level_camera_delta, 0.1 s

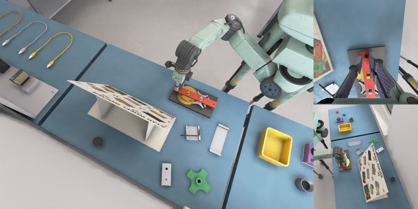R 123 706 416, 0 100 -1, 55 1 84, 18. Base. Camera 776, 2 92 40, 100 -2 0

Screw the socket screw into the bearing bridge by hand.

R500495500 B500500500
